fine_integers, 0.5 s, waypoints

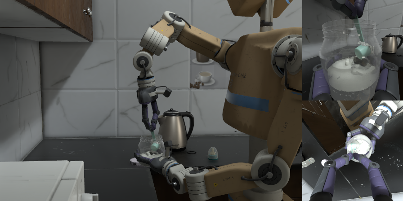R 366 -102 250, -14 -13 -98, 55 81 -19, 0, tips 0 -5 145, 0 7 146. L 383 -122 158, 42 -90 14, -91 -42 0, 58, tips 0 41 144, 0 -35 145. Camera 472 1043 485, -9 -99 -12, -100 9 0
36605,-10215,25012,-8974,-28961,2564,0,0,-522,14465,0,664,14615,38274,-12158,15789,13916,-8849,16093,5846,0,4051,14417,0,-3454,14468

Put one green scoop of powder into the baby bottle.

35562,-11012,26596,-9252,-30002,1139,33,0,2019,12819,0,-3295,11578,38224,-12211,15824,13936,-8869,16086,4360,0,613,13532,0,923,12794
